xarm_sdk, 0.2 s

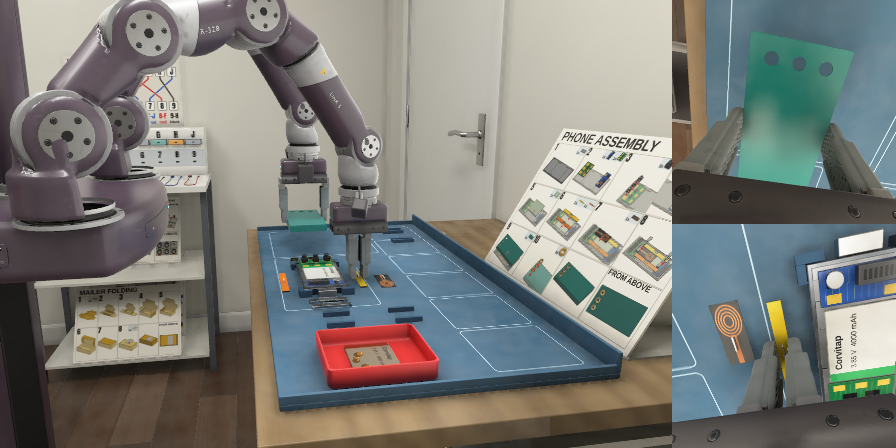R 481 -14 23, 0 0 -100, -100 1 0, 10. L 415 227 77, 0 0 -100, 100 -1 0, 75. Base. Camera 274 -927 324, 18 96 -22, 98 -18 -1
right.set_servo_cartesian([481.0, -13.8, 23.4, 180.0, 0.0, -90.8])
right.set_gripper_position(94)
left.set_servo_cartesian([415.2, 227.1, 76.8, -179.8, -0.1, 89.2])
left.set_gripper_position(680)
base.move(0.0, 0.0, 0.0)

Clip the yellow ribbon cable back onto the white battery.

right.set_servo_cartesian([480.5, -15.0, 23.6, 179.9, 0.0, -90.5])
left.set_servo_cartesian([415.2, 227.0, 76.8, -179.9, -0.2, 89.2])
left.set_gripper_position(590)
base.move(0.1, 0.0, 0.0)
